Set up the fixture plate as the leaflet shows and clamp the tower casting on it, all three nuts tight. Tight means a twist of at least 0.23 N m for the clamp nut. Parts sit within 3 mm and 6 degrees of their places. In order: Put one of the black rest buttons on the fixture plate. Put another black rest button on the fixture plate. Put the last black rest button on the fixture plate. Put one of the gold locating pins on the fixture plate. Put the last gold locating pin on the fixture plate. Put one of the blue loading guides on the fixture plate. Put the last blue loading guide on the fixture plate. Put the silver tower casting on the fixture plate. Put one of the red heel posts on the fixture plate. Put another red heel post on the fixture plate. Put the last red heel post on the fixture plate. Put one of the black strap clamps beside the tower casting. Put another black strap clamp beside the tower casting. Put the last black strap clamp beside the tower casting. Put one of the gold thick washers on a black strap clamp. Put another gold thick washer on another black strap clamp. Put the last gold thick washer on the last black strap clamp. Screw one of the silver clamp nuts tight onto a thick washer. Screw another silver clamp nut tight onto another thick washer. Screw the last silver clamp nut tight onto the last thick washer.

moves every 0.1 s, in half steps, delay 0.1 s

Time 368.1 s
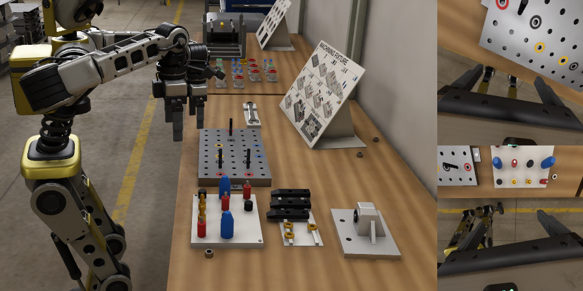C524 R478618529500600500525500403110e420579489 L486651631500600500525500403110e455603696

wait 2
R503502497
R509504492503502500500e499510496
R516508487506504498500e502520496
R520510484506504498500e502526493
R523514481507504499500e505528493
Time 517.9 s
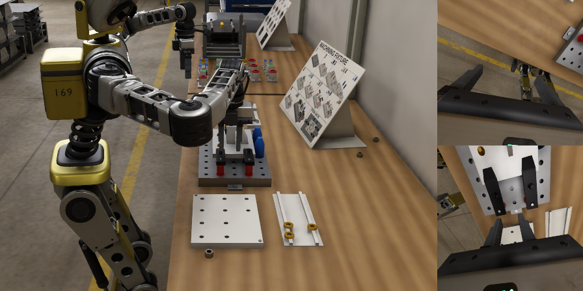C524 R513647564500600500600500503034e490600498 L473631697500600500522500402110e414596733

R552500399
R552500399
R552500399
R552500399
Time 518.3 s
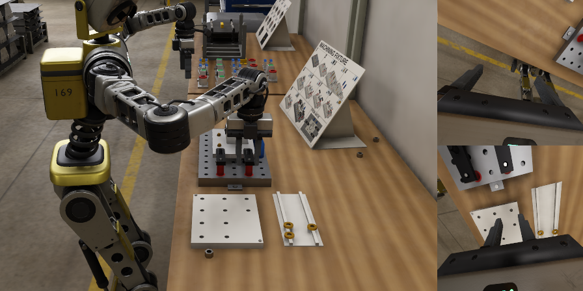C524 R525646542500600500600500503034e479600489 L473631697500600500522500402110e414596733

R553500401e477492485
R553500401e484494490
R553502401e493496495
R552510402
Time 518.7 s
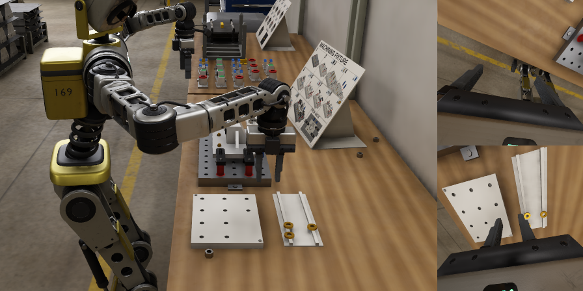C524 R536647521500600500600500503034e474599485 L473632697500600500522500402110e414596733

R547528411
R539550425
R528568452
R516574475
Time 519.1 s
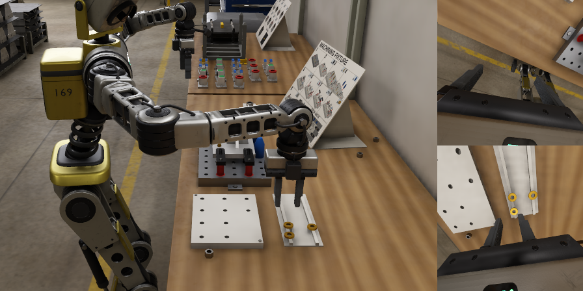C524 R545654502500600500600500503034e475600486 L473631697500600500522500402110e414596733

R507560492
R502540499
R501524502
R501512502
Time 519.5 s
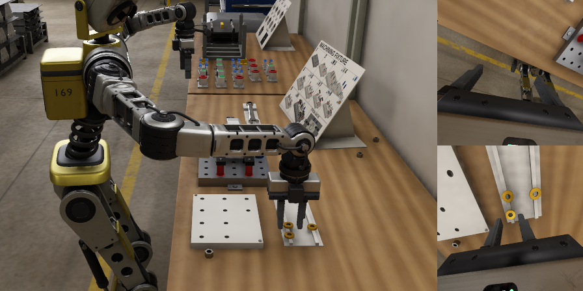C524 R546665500500600500600500503034e476603487 L473631697500600500522500402110e414596733

hold
R498502501
hold
hold
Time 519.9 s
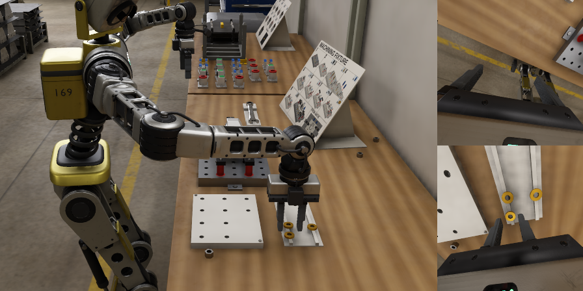C524 R546666501500600500600500503034e476603487 L473631697500600500522500402110e414596733

R500510500
R500520500
R500522500
R500518500
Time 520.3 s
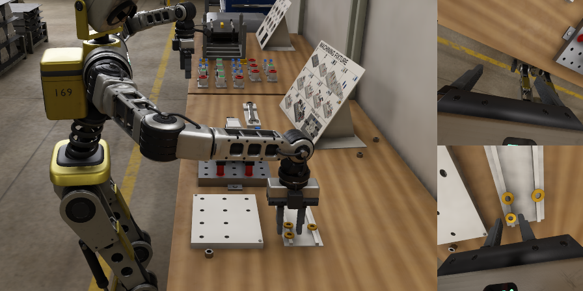C524 R546669501500600500600500503034e476604487 L473631697500600500522500402110e414596733

hold
hold
R501500502
R501500502500500500466
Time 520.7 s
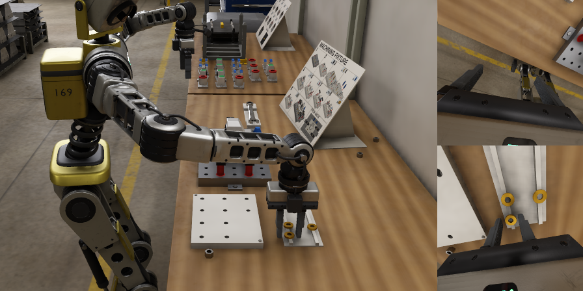C524 R546671501500600500600500503034e476605487 L473631697500600500522500402110e414596733

R500500500
hold
hold
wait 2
R500484500
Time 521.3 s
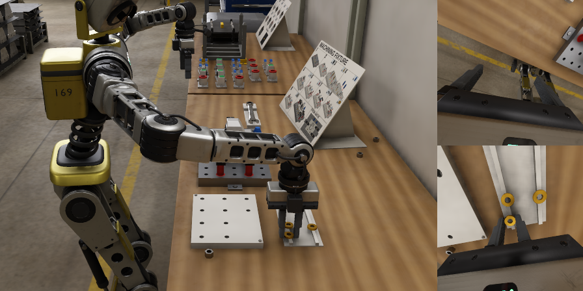C524 R546671501500600500600500503023e476605487 L473631697500600500522500402110e414596733

R500464500
R500436503
R498414510
R496400521
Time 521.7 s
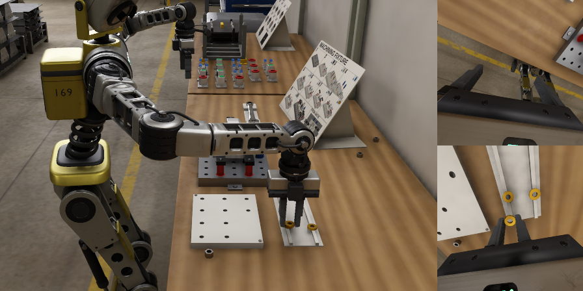C524 R546661501500600500600500503023e475603487 L473631697500600500522500402110e414596733

R491402533e504474499
R486416553
R481434572
R477462590
